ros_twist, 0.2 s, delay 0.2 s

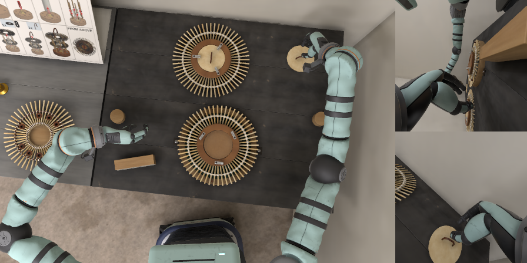R 789 -401 75, 5 20 -98, 99 -10 3, 10, tips 13 24 104, 13 55 105, 5 36 63. L 602 128 74, 45 -54 -72, 36 84 -40, 27, tips 13 -19 105, 18 -58 105, 4 -59 105. Base. Camera 430 -30 1137, 13 -1 -99, -11 -99 0

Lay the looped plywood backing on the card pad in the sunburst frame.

right_twist: {linear: {x: -0.001, y: -0.004, z: 0.000}, angular: {x: 0.00, y: -0.01, z: -0.05}}
right_gripper: {position: 0.009}
right_thumb: {thumb_x: 0.000, thumb_y: 0.000, thumb_z: 0.000}
right_index: {index_x: 0.000, index_y: 0.000, index_z: 0.000}
right_middle: {middle_x: 0.000, middle_y: 0.000, middle_z: 0.000}
left_twist: {linear: {x: 0.000, y: 0.000, z: 0.000}, angular: {x: 0.00, y: 0.00, z: 0.00}}
left_gripper: {position: 0.027}
left_thumb: {thumb_x: 0.000, thumb_y: 0.000, thumb_z: 0.000}
left_index: {index_x: 0.000, index_y: 0.000, index_z: 0.000}
left_middle: {middle_x: 0.000, middle_y: 0.000, middle_z: 0.000}
cmd_vel: {linear: {x: 0.000, y: 0.000}, angular: {z: 0.00}}
